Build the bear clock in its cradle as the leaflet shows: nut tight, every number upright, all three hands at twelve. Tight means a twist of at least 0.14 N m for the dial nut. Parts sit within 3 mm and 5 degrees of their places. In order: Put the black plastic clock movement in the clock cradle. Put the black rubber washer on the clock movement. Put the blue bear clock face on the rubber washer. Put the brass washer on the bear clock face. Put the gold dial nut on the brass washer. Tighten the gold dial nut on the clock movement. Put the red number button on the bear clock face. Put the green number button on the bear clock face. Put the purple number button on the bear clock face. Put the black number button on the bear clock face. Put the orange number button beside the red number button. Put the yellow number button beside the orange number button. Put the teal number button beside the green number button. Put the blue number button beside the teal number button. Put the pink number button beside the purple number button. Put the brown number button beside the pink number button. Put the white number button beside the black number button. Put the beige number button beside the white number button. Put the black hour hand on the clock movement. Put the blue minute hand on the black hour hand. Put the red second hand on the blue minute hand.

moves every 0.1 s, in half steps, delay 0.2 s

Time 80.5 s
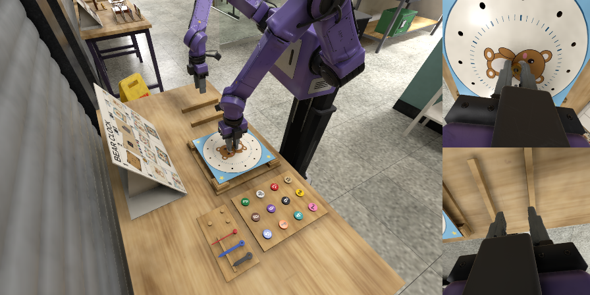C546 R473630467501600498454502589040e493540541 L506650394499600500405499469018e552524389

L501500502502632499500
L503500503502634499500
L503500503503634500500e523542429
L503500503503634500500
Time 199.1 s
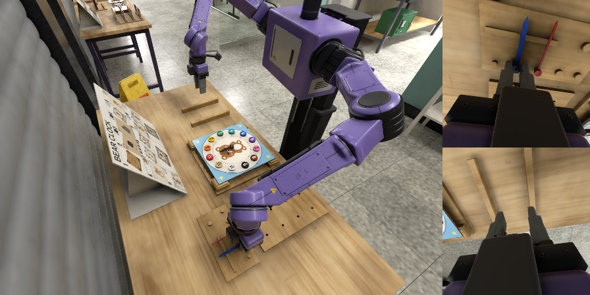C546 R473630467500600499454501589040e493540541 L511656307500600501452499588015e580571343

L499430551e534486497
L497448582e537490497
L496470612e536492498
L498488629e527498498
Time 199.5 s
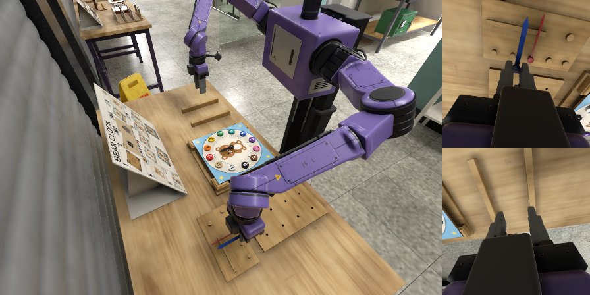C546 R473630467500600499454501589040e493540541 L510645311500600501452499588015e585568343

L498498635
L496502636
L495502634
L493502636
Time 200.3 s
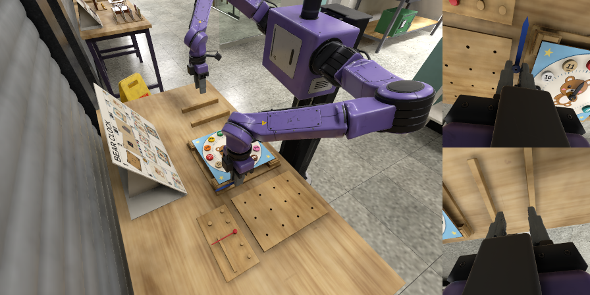C546 R473630467500600499454501589040e493540541 L508642353500600500452500588015e589565343

L495504634e439468518
L496502636e432466525
L498504623e431472528
L499512599
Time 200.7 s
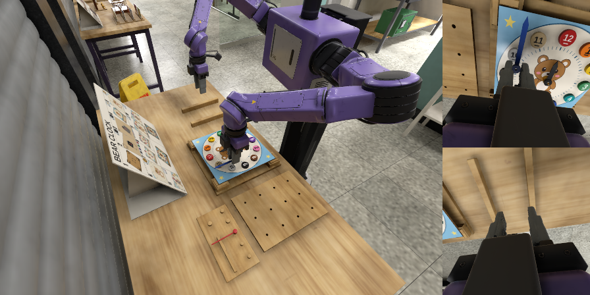C546 R473629467500600499454501589040e493540541 L507642376500600500452500588015e580560345

L500514567
hold
L501506513
hold
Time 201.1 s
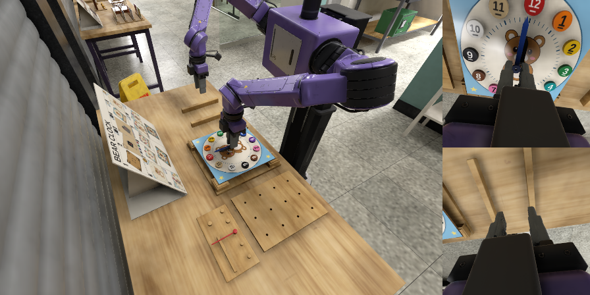C546 R473630467500600499454501589040e493540541 L506643394500600500452500588015e570555349

hold
hold
L497504500504498499500
L496510498507496499500
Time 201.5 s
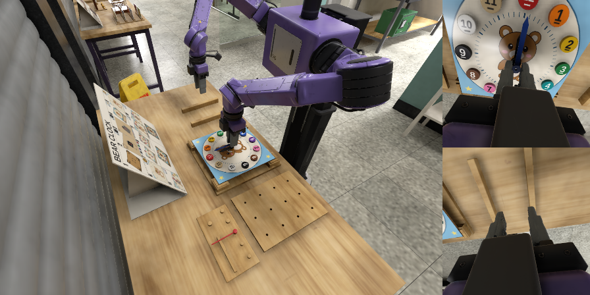C546 R473630467500600499454501589040e493540541 L506644395500600501452499588015e569555350

L497510497
L499508498
L500506500
L500508500
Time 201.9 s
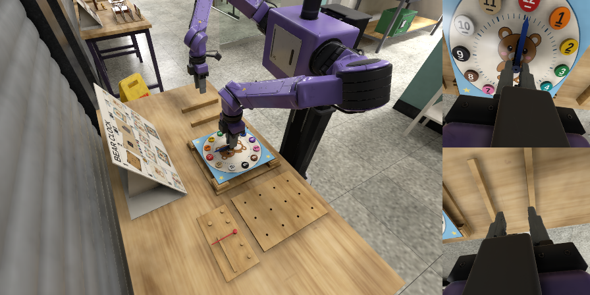C546 R473630467500600499454501589040e493540541 L506645395500600504451497587015e569556349

L500512500
L499516498
hold
hold
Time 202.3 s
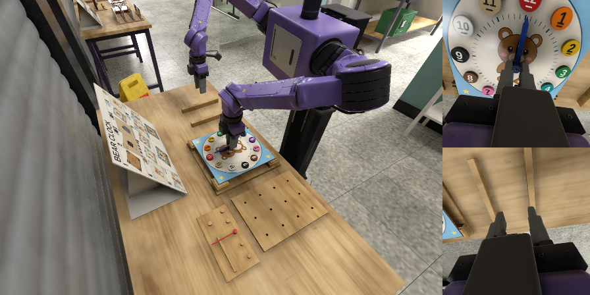C546 R473629467500600499454501589040e493540541 L506647395500600504451497587015e569557349

L497506500
L497504500
L497502500
hold
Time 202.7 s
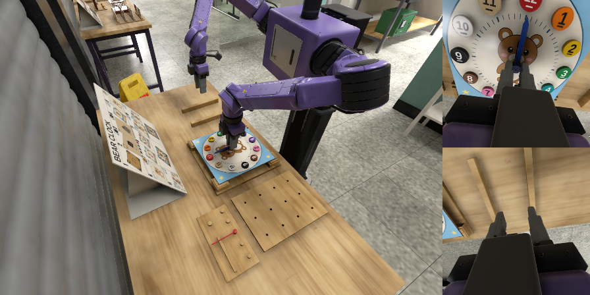C546 R473629467500600499454501589040e493540541 L506647395500600504451497587015e568557349

hold
L497502500501498502515
L497502500501498502510
L499502498
hold
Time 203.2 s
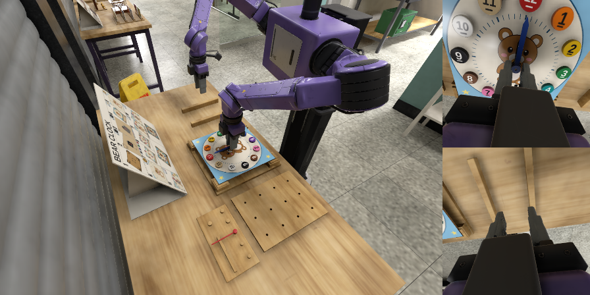C546 R473629467500600499454501589040e493540541 L506647395500600504451497587029e568557350

L502496499
L502478496
L503460485500502500500
L502458453500504500500e542504485
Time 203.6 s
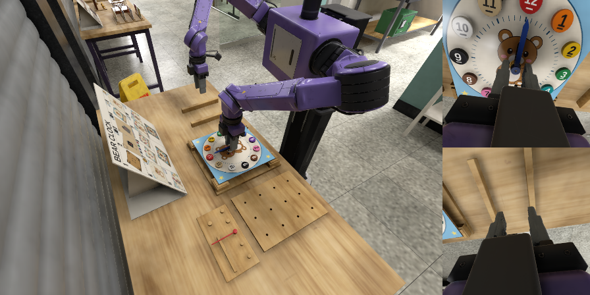C546 R473629467500600499454501589040e493540541 L506647395500600504450496587025e569557349

L501470419500506500500e555516478
L499488389499508498500e560530474
L498498372497510500500
L497502365497512500500
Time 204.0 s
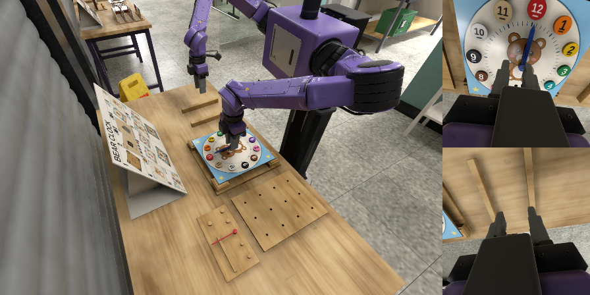C546 R473630467500600499454501589040e493540541 L506641388500600504452496588025e575557347

L497502362497512500500
L498504364497512500500
L498504364497512500500e520522493
L500504362497512500500e516522494
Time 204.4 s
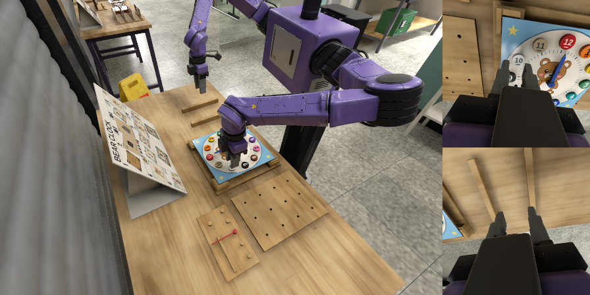C546 R473630467500600499454501589040e493540541 L506641366500600504458496590025e584562344

L503502363497510500500e512520495
L504502364496510501500
L504504370496510501500
L501516380496510501500
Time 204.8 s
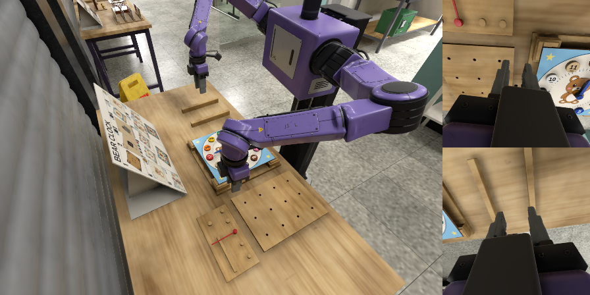C546 R473630467500600499454501589040e493540541 L506641343500600503464497593025e587566343

L500532397497508500500
L498546425497506500500
L499550453
L499538477
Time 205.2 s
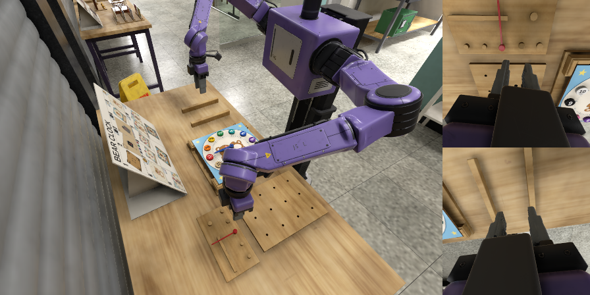C546 R473629467500600499454501589040e493540541 L506644322500600502469498595025e585568343

hold
L499506498
hold
hold
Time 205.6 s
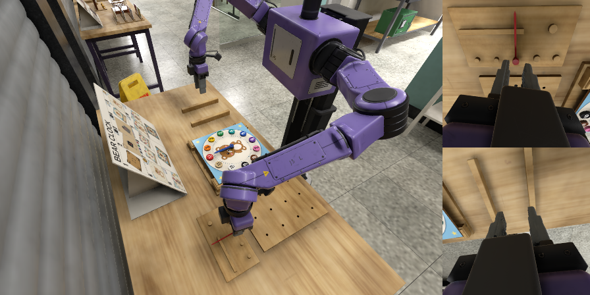C546 R473630467500600499454501589040e493540541 L506650316500600502470499596025e581569343

hold
L500512500
L500522500
L502530499
L502530499
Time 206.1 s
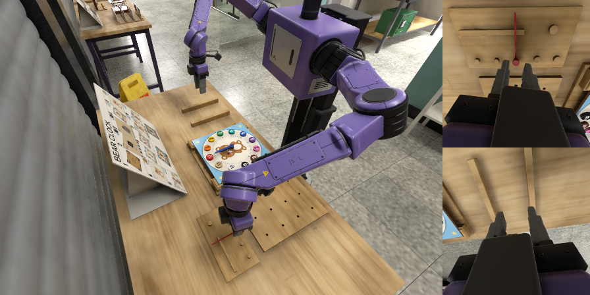C546 R473630467500600499454501589040e493540541 L506651316500600501471499596025e581569343

L500520500
hold
hold
L500500500
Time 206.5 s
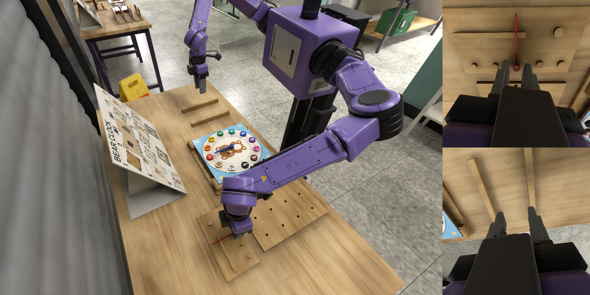C546 R473630467500600499454501589040e493540541 L507656316500600501470499596025e580571343

hold
hold
L500500500500500500483
hold
hold
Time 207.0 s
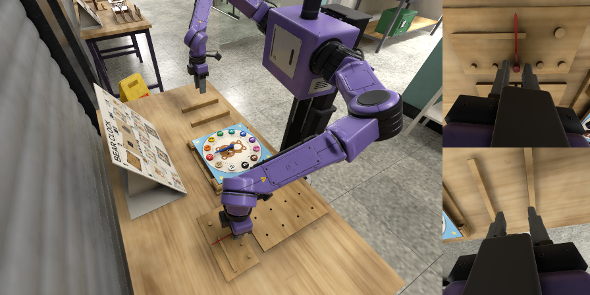C546 R473630467500600499454501589040e493540541 L506656316500600501471499596023e579571343

hold
L500486500
L500462500e514496498
L499438508
L500424521
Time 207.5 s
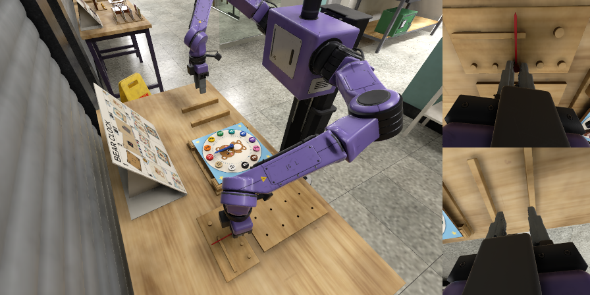C546 R473630467500600499454501589040e493540541 L506655316500600501470499596012e580571343

L499430551
L501450587
L500472616
L501488632e518492500
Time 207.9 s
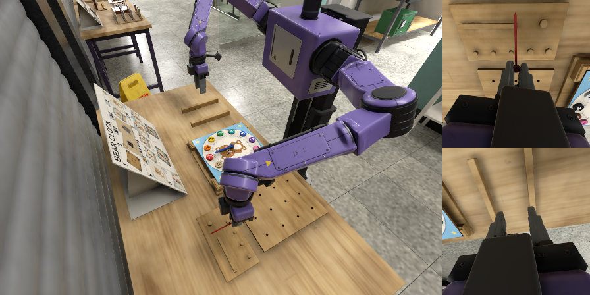C546 R473630467500600499454501589040e493540541 L506644321500600501470499596012e584568343

L499496639e506494500
L499500639e494490502
L500502640e483486504
L501502639e478482506
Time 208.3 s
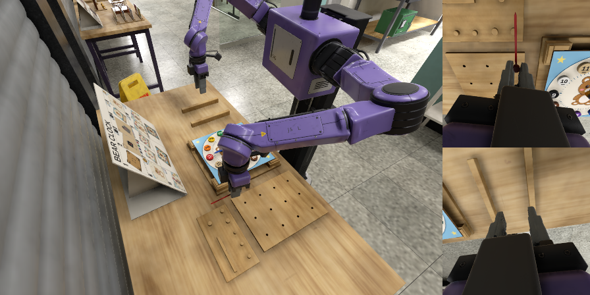C546 R473630467500600499454501589040e493540541 L506641339500600500470500596012e588566343

L503502641e468478509
L503504641e458474513
L501504639e446470517
L499504639e433470524
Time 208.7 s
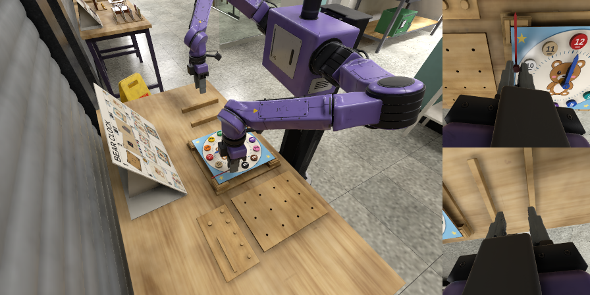C546 R473630467500600499454501589040e493540541 L506641366500600500470500596012e584563344

L498506626e434472525
L501512602e442480524
L502514570e459488517
Le477496510
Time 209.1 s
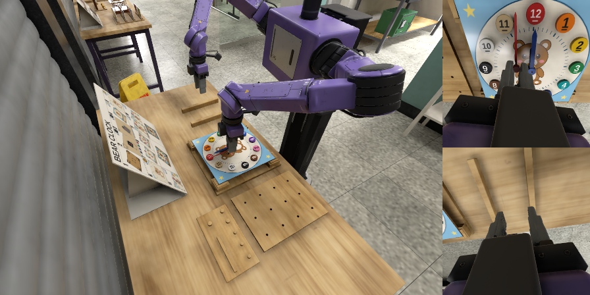C546 R473630467500600499454501589040e493540541 L505642388500600500470500596012e574558347

L502504514
hold
hold
hold
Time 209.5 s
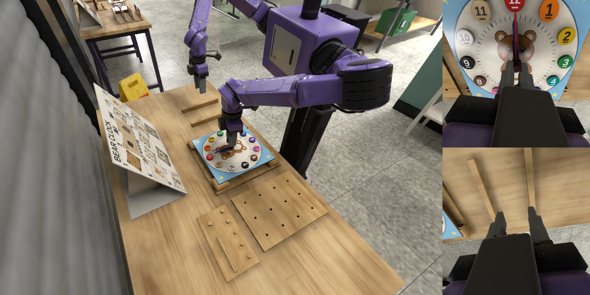C546 R473630467500600499454501589040e493540541 L506643395500600501470499596012e569556349

L501502502500498500500
L503504503500496500500
L504504505
L504504502
L504504502
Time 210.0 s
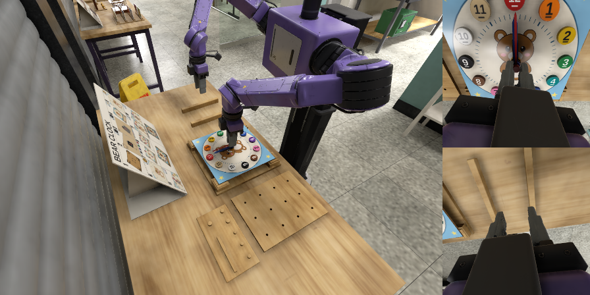C546 R473630467500600499454501589040e493540541 L506644395500600501470499595012e569556349

L503506500
L501510502
L500510500
L500508500
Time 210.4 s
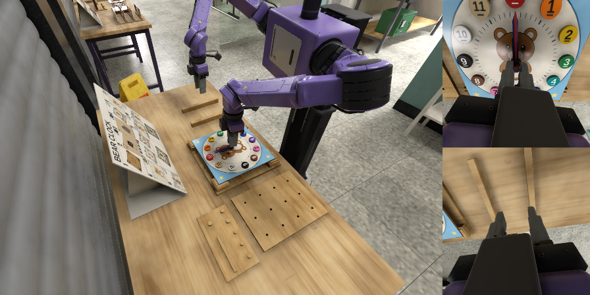C546 R473630467500600499454501589040e493540541 L507645395500600501469499595012e569557349

hold
L501506502
L501500502
hold
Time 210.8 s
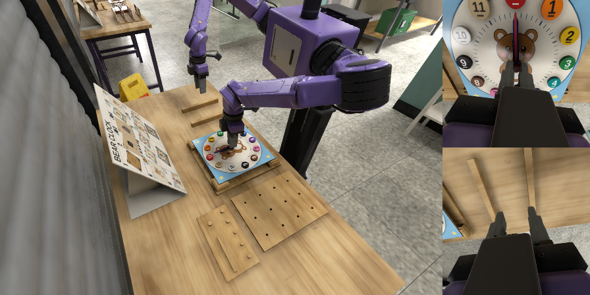C546 R473630467500600499454501589040e493540541 L507645395500600501469499595012e569557349

hold
L500498503500500500540
L500498503500500500540
L500498503500500500540
L500500500500500500529
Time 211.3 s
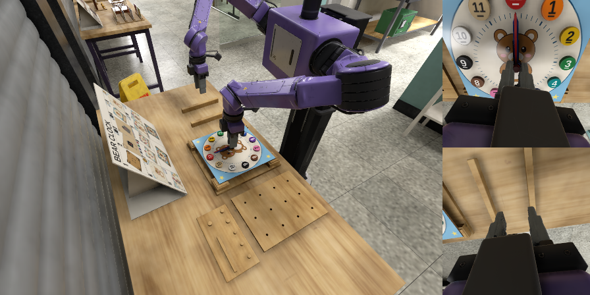C546 R473630467500600499454501589040e493540541 L507645395500600501469499595012e569557349

hold
hold
L500496500
L500476500
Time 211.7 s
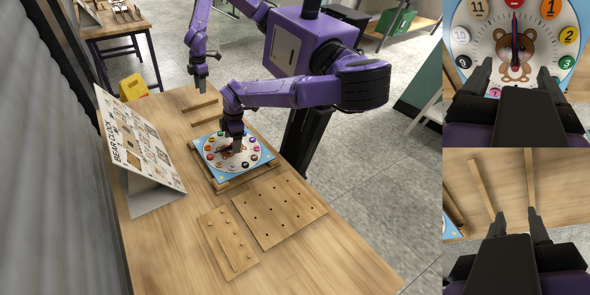C546 R473630467500600499454501589040e493540541 L507645396500600501469499595079e569557349

L501450502
L508426503e527478500
L518412508e536474498
L534402515e544474499
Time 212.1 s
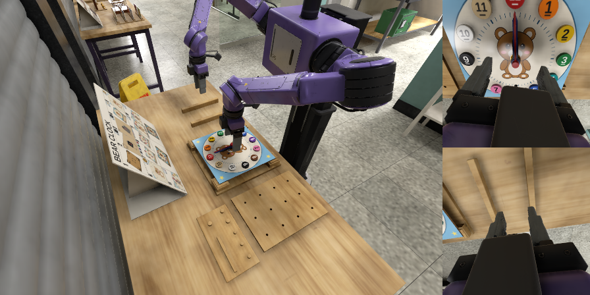C546 R473630467500600499454501589040e493540541 L507640396500600501469499595079e570555349

L547396520e551468501
L547408523e547472502
L540428521
L526458515
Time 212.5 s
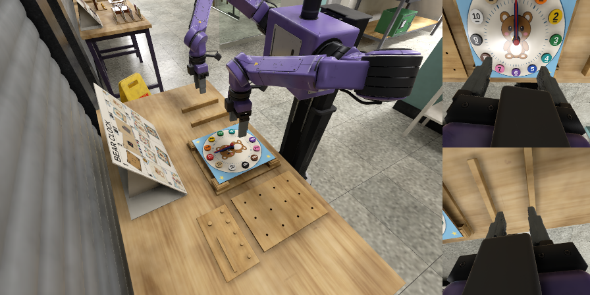C546 R473630467500600499454501589040e493540541 L512624398499600501469499595079e577551349

hold
hold
hold
hold
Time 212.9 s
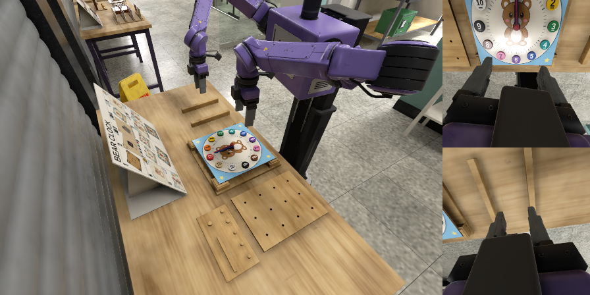C546 R473630467500600499454501589040e493540541 L516616400500600501469499595079e582548349

hold
hold
hold
hold
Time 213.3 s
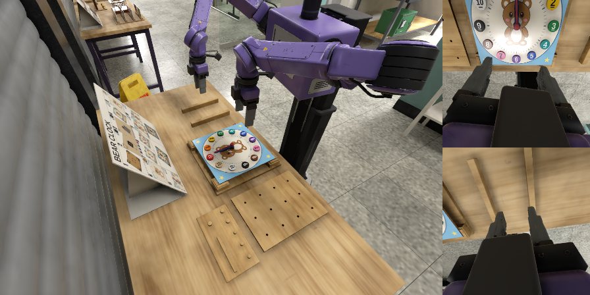C546 R473630467500600499454501589040e493540541 L517616400500600501469499595079e582548349

hold
hold
hold
hold
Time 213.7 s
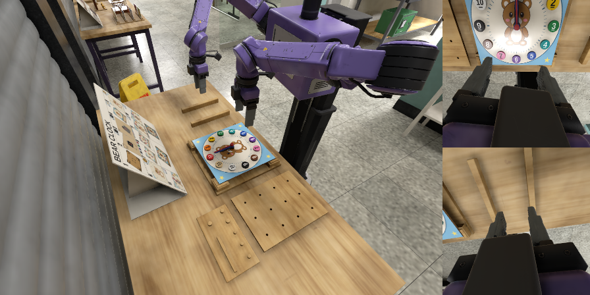C546 R473630467500600499454501589040e493540541 L516617400500600501469499595079e582548349

done
